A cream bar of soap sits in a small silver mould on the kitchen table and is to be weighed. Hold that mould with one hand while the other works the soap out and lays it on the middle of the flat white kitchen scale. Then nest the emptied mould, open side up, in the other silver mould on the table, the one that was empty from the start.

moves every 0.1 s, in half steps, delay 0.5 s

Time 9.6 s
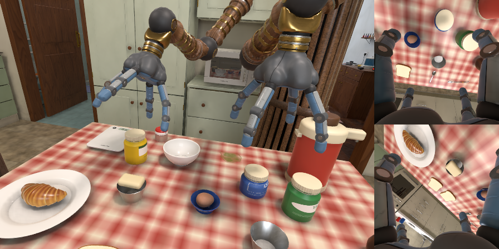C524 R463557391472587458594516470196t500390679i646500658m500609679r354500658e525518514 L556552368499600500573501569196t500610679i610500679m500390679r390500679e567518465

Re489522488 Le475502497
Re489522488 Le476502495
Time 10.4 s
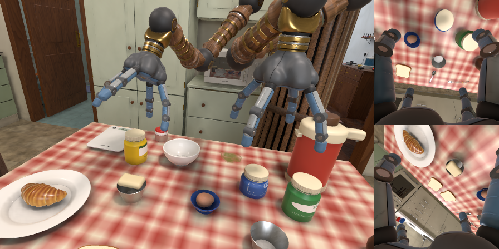C524 R463557391472587458594516470196t500390679i646500658m500609679r354500658e521531511 L556552368499600500573500569196t500610679i610500679m500390679r390500679e554520465

Re490520487 Le484504495
Re490518487 Le484504495
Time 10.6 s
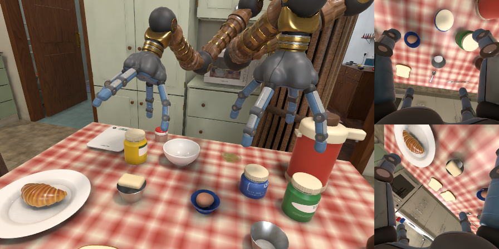C524 R463557391472587458594516470196t500390679i646500658m500609679r354500658e520534510 L556552368499600500573501569196t500610679i610500679m500390679r390500679e551520464

R501498502e490518487 L501500502e484504495
Re490518487 Le486504495
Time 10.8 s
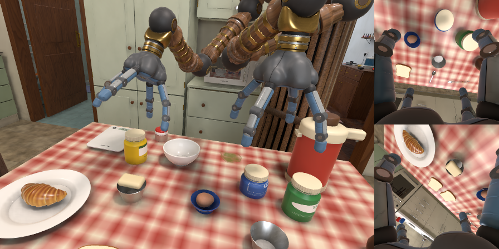C524 R463557391472587458594516470196t500390679i646500658m500609679r354500658e519537509 L556552368499600500573500569196t500610679i610500679m500390679r390500679e549521464

Re490516487 Le488504494
Re490516487 Le488504494
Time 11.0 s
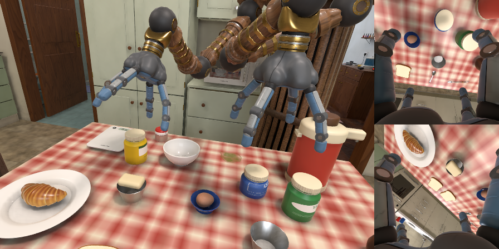C524 R463557391472587458594516470196t500390679i646500658m500609679r354500658e518540509 L556552368499600500573501569196t500610679i610500679m500390679r390500679e547521463

Re490518487 Le488506494
Re490518487 Le490508493
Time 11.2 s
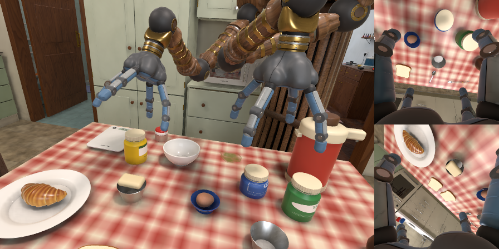C524 R463557391472587458594516470196t500390679i646500658m500609679r354500658e517542508 L556552368499600500573500569196t500610679i610500679m500390679r390500679e546521463

Re493514488 Le491508494
Re494512489 Le494504495
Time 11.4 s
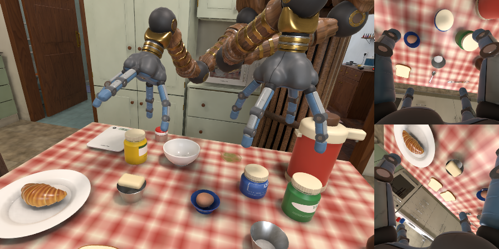C524 R463557391472587458594516470196t500390679i646500658m500609679r354500658e516545507 L556552368499600500573500569196t500610679i610500679m500390679r390500679e544522463

Re493508490 Le495504496
Re494508492 Le495504496
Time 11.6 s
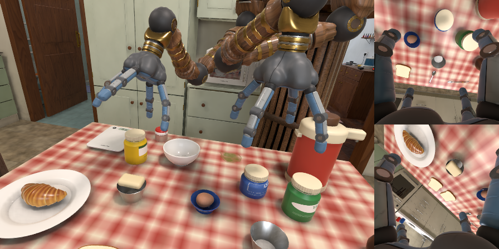C524 R463557391472587458594516470196t500390679i646500658m500609679r354500658e515547505 L556552368499600500573500569196t500610679i610500679m500390679r390500679e543522462

Re494508492 Le495504496
Re495508494 Le496504498
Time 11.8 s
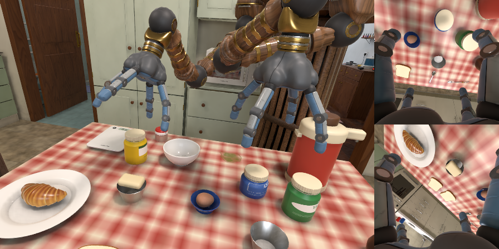C524 R463557391472587458594516470196t500390679i646500658m500609679r354500658e514549504 L556552368499600500573500569196t500610679i610500679m500390679r390500679e541523462

Re495506494 Le498504497
hold
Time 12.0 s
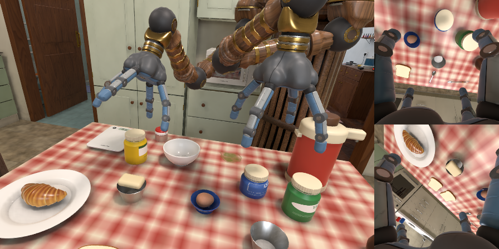C524 R463557391472587458594516470196t500390679i646500658m500609679r354500658e514551503 L556552368499600500573500569196t500610679i610500679m500390679r390500679e540523461

Re498504494 Le499504498
R501500502 L502500503
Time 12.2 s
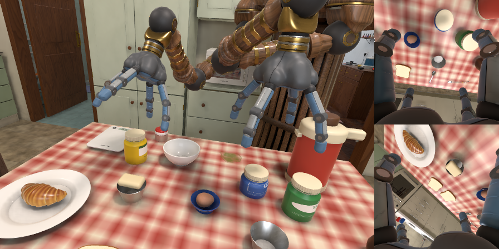C524 R463557391472587458594516470196t500390679i646500658m500609679r354500658e513552503 L556552368499600500573500569196t500610679i610500679m500390679r390500679e540523461

Re498504497 Le499506498
hold
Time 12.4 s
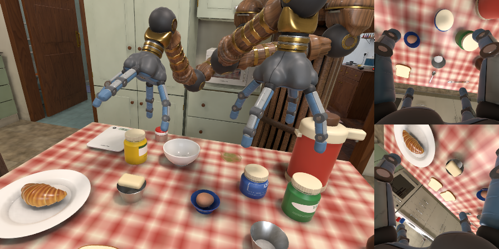C524 R463557391472587458594516470196t500390679i646500658m500609679r354500658e513553502 L556552368499600500573500569196t500610679i610500679m500390679r390500679e539524461

R501500504
Re498500497 Le499502498
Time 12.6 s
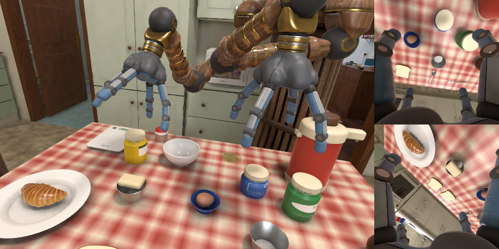C524 R463557391472587458594516470196t500390679i646500658m500609679r354500658e512554502 L556552368499600500573500569196t500610679i610500679m500390679r390500679e539524461

hold
R501498502
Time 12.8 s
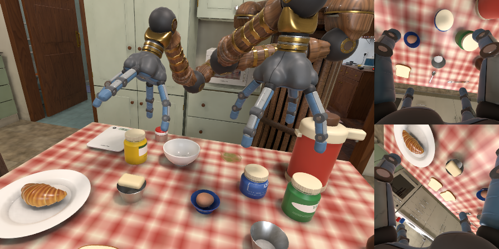C524 R464557391473587458594516470196t500390679i646500658m500609679r354500658e512555501 L556552368499600500573500569196t500610679i610500679m500390679r390500679e539524461

hold
hold
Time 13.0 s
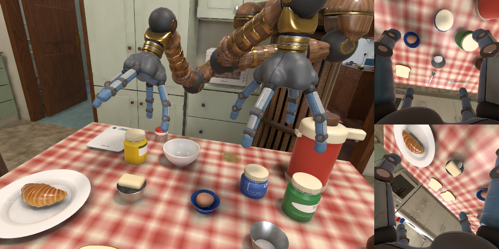C524 R463557391472587458594516470196t500390679i646500658m500609679r354500658e512555501 L556552368499600500573500569196t500610679i610500679m500390679r390500679e539524461

R501506502502500499500t500503500m500498500 L486506505500500510500t500498500i498500500m500502500r502500500e496478511
R501510502504498495500t500508500m500492500 L472514506500500520500t500492500i492500500m500508500r508500500e491450524
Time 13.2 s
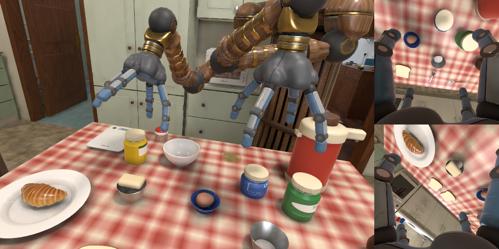C524 R463557391472587458594516470196t500390679i646500658m500609679r354500658e512555501 L557552368499600500573500569196t500610679i610500679m500390679r390500679e539524461

R501510502t500512500m500488500 L462520509499500528500t500488500i488500500m500512500r512500500e490428533
R500508503503498498500t500510500m500489500 L456522511500502533500t500490500i489500500m500511500r511500500e491418532
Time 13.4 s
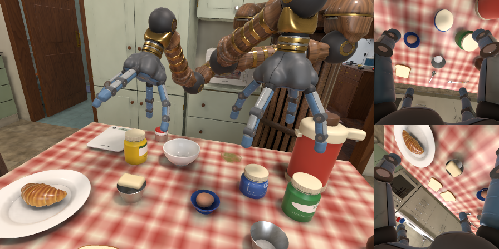C524 R463557391472587458594516470196t500390679i646500658m500609679r354500658e512556501 L556552368500600500573500569196t500610679i610500679m500390679r390500679e538524461

R501508502503498498500t500507500m500489500 L453524511501502534500t500492500i489500500m500511500r511500500e495410526
R500508500502500496500t500505500m500489500 L453526511501500534500t500495500i489500500m500511500r511500500e501414514
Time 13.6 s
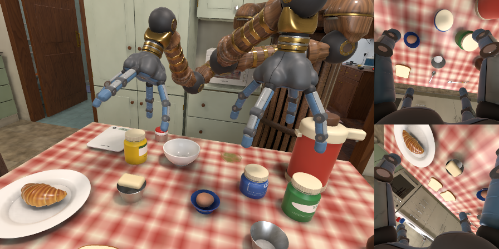C524 R463557391472587458594516470196t500390679i646500658m500609679r354500658e512555501 L556552368500600500573500569196t500610679i610500679m500390679r390500679e538524461

R500508500504500495500t500505500m500489500 L453526511499500536500t500495500i489500500m500511500r511500500e502442509
R501516502504498495500t500506500m500489500 L451530512499500536500t500494500i496500500m500504500r504500500e501480502
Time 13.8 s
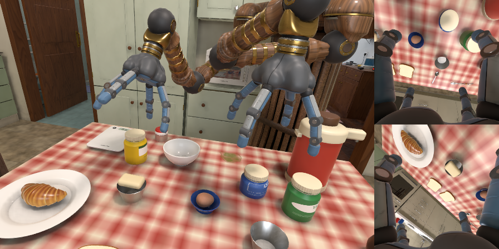C524 R463559391474588459595514471192t500394679i646500658m500606679r354500658e512555500 L553554368492600501572505569193t500606679i606500679m500394679r394500679e538519463

R500510500504498495500t500508500m500489500 L450526510499500536500t500492500i496500500m500504500r504500500e500494497
R500514500504498495500t500508500m500489500 L450528510499500536500t500492500i496500500m500504500r504500500e502500489
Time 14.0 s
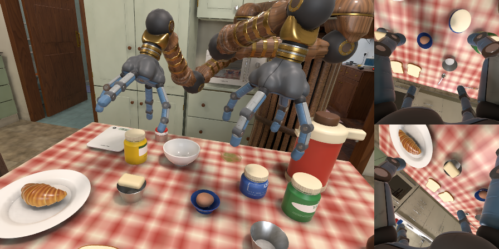C524 R463560391475588460595514472175t500403679i646500658m500597679r354500658e512555500 L548557369480598501572514568176t500598679i597500679m500403679r402500679e537509467

R500510500504498495500t500508500m500489500 L452528509499500536500t500497500i488500500m500512500r512500500e500502490
R500512500505498496500t500508500m500489500 L453528511501500537500t500502500i499500500m500501500r501500500e501502482
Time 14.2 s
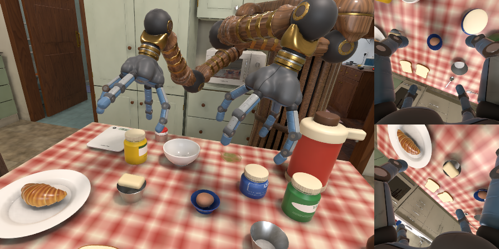C524 R463560390477589461595513472165t500406679i646500658m500590679r354500658e512554500 L542559370467594502569522568165t500594679i591500679m500409679r409500679e537499469

R502514499506498495500t500508500m500488500 L453530511501502537500t500498500i501500500m500499500r499500500
R503516500505498494500t500508500m500488500 L452530509501502537500
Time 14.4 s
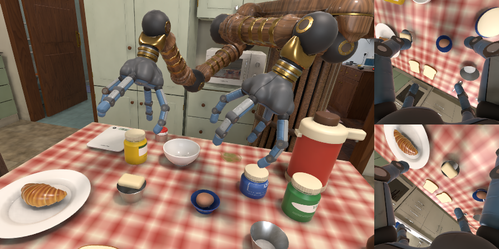C524 R463562390479590462596511473154t500410679i646500658m500584679r354500658e512553499 L536563371455589503566531568156t500590679i586500679m500414679r414500679e537496469

R500514500504498495500t500508500m500495500 L452530509501500537500
R498512501504498495500t500510500m500495500 L450530510499500536500
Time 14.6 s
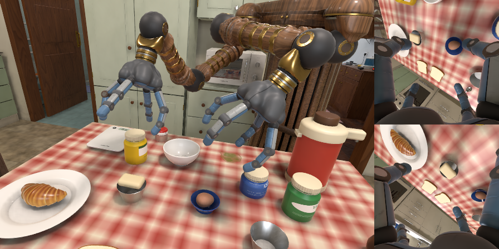C524 R463564390481591463596509474142t500416679i646500658m500577679r354500658e512552499 L530566372444582503561539568149t500585679i584500679m500416679r416500679e537496468

R500512500504498495500t500511500 L450530510499500536500
R501512502504500495500t500503500 L450530510502500536500e502522466
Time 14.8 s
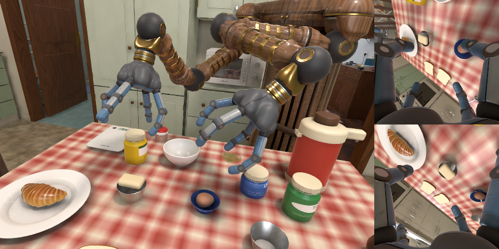C524 R463565390483592465596508475130t500421679i646500658m500570679r354500658e512551498 L524569373433574503555547569143t500585679i578500679m500422679r422500679e537495467

R501512502504500495500t500507498i498500502m500487497r502500502 L452532509502502536500
R500512500504498495500t500503500i500500499m500499500r500500499e499486496 L452532509499502536500e503550470
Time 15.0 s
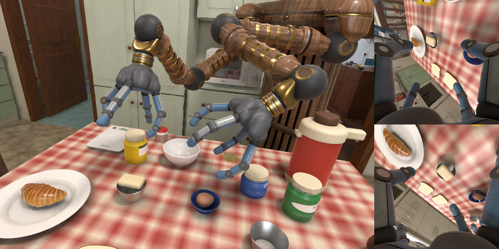C524 R463567390485593467597507475121t500425679i646500658m500565679r354500658e512550497 L519571374426567504551552568145t500583679i581500679m500419679r419500679e537496465

R500512500505498496500t500505500m500502500e499482488 L449536509500500533500e503558478
R500508503505498496500 L447536510500500530500
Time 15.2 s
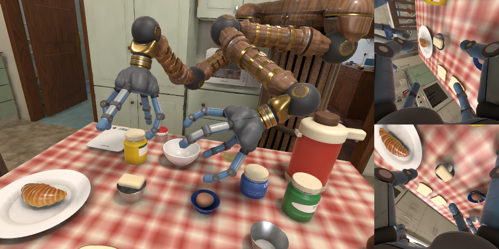C524 R463569390488594468597505476109t500432679i646500658m500560679r354500658e512549497 L512575375416553505541560569144t500582679i581500679m500419679r419500679e537498463

R501504502502498496500i505500496r495500496 L446540508500500523500
R501506502502500496500i505500496r495500496 L448546507501500514500
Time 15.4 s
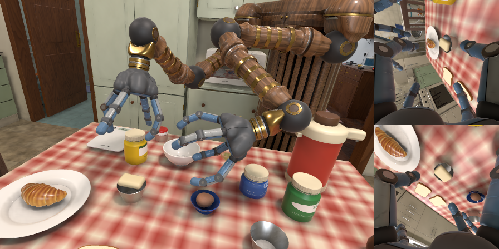C524 R463571389490595470597503477102t500437679i646500658m500558679r354500658e512548496 L506578376409542505533564569144t500582679i581500679m500419679r419500679e537500460

R501508502503500498500 L452544506
R501510502505498496500i502500498r498500498 L461536505500500503500e504526492
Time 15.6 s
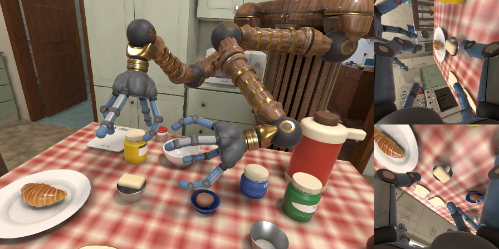C524 R463572389492595471597501477092t500440678i645500658m500552678r355500658e512547496 L500581377405529506525568569144t500582679i581500679m500419679r419500679e537505457

R501506502 L480522503
R501500502 L496508501
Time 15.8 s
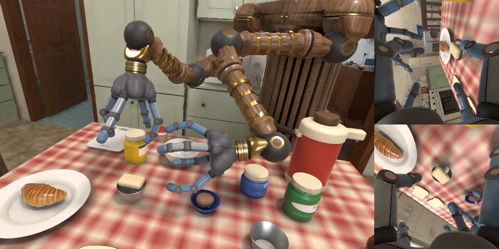C524 R463574389493596473598500478095t500442679i642500661m500556679r358500661e512545495 L494584378402518506517570570144t500582679i581500679m500419679r419500679e538510455

hold
hold
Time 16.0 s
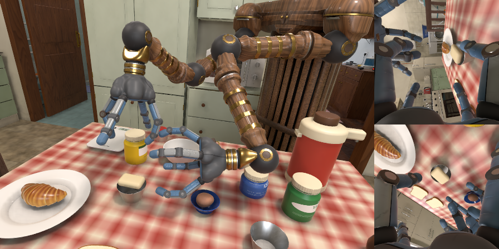C524 R463575389495596473598499478095t500442679i644500659m500557679r356500660e512544494 L488589379401512506513570570144t500582679i581500679m500419679r419500679e538514453

hold
hold
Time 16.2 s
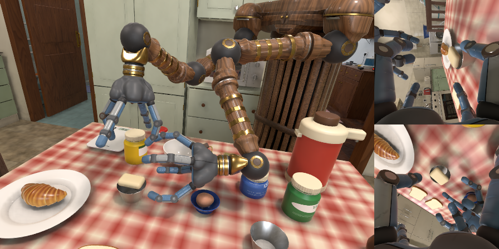C524 R463576389497597475598498479095t500442679i646500658m500557679r354500658e512543494 L483593379401511507512570570144t500582679i581500679m500419679r419500679e539517453

hold
R501498502 L502496503
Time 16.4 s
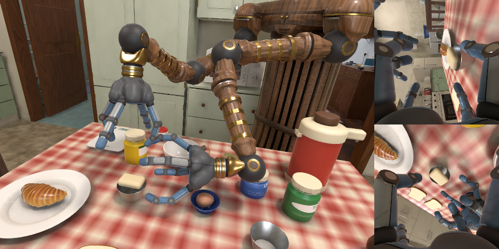C524 R463576389497597476598498479095t500442679i646500658m500557679r354500658e512542493 L482595379401511507512570570144t500582679i581500679m500419679r419500679e539518452

hold
hold
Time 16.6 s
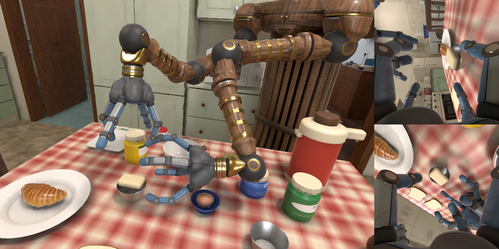C524 R463576389497597475598498479095t500442679i646500658m500557679r354500658e512543493 L482595379401511506512570570144t500582679i581500679m500419679r419500679e539518452

hold
R501502502 L484504502
R503508500 L468512504
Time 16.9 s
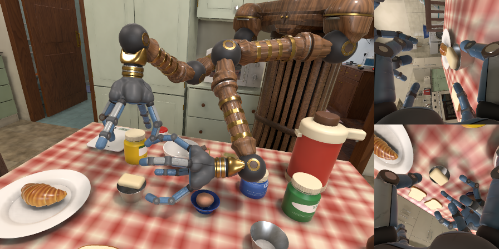C524 R463576389497597475598498479095t500442679i646500658m500557679r354500658e512542493 L482595379401511506512570570144t500582679i581500679m500419679r419500679e539518453

R503508500 L459514506e501524512
R503504500 L458514504e502532519
R501502502 L456510505e502528513
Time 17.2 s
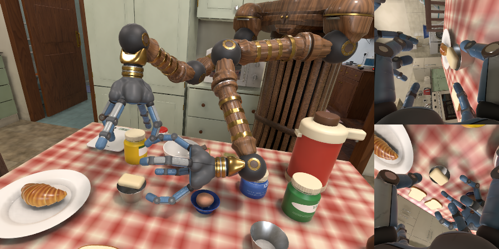C524 R463576389497597475598498479095t500442679i646500658m500557679r354500658e512542493 L482594379401511506512570570144t500582679i581500679m500419679r419500679e539517453

R501502502 L459508506e503520510
R503506500 L467506503e503524510
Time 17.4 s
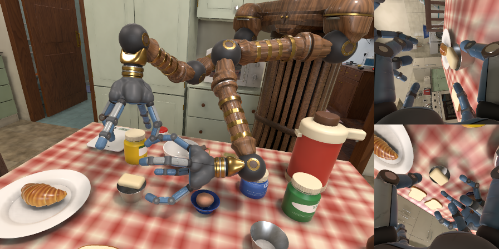C524 R463577389497597475598498479095t500442679i646500658m500557679r354500658e512542493 L481595379401511506512570570144t500582679i581500679m500419679r419500679e539518453

R503508500 L474504502e504532515
R501504502500502500500 L485500504e502522513
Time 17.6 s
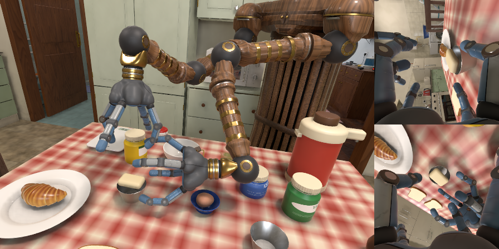C524 R463578388497597475598498479095t500442679i646500658m500557679r354500658e512543493 L476597380401511507513570570144t500582679i581500679m500419679r419500679e539520454

R502498503
hold
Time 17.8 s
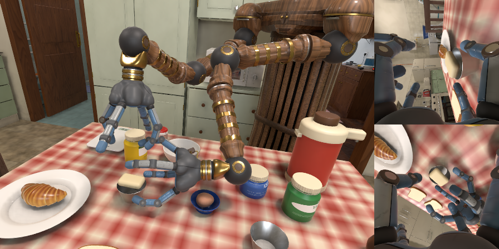C524 R463578388497597475598498479095t500442679i646500658m500557679r354500658e512543493 L471598380401511507513570570144t500582679i581500679m500419679r419500679e539523456

hold
R501504502 L501500502t500498500i498500500m500502500r502500500
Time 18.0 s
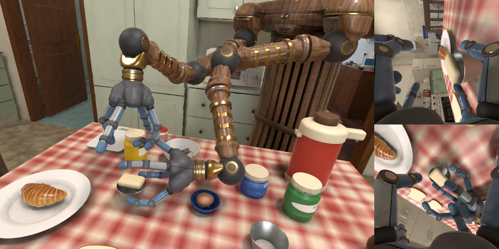C524 R463579388497597475598498479095t500442679i646500658m500557679r354500658e512543493 L467599380401511507513570570144t500582679i581500679m500419679r419500679e539525457

R502510499 L501504502t500492500i492500500m500508500r508500500
R503518498 L501506502t500489500i488500500m500512500r512500500
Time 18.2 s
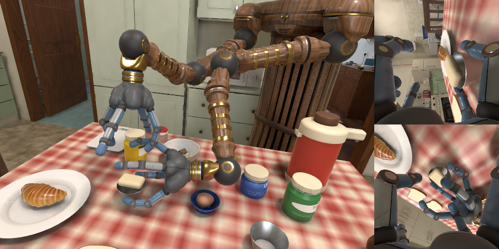C524 R463580388497597475598498479095t500443679i646500658m500557679r354500658e513543493 L465599380401511507513570570144t500582679i581500679m500419679r419500679e539527459

R505524496 L501504502t500491500i488500500m500512500r512500500
R505532494 L503504500t500494500i488500500m500512500r512500500
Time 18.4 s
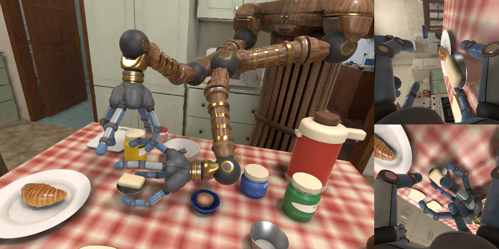C524 R463580388497597475598498478095t500443679i646500658m500557679r354500658e513543493 L465599381401511507513570570144t500582679i581500679m500419679r419500679e539527459

R507538492 L504504502t500503500i488500500m500512500r498500500
R507540492 L504504502t500500499i498500499m500502499r503502499
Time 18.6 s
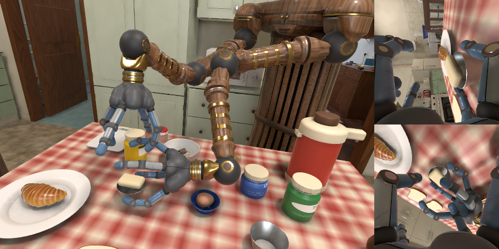C524 R463580388497597475598498478095t500443679i646500658m500557679r354500658e513543493 L465599381401511506513570570143t500582679i581500679m500419679r419500679e539527459

R507536492 L501504502t500498499
R505528494 L501504502t500494499i499500499m500501499r508501499
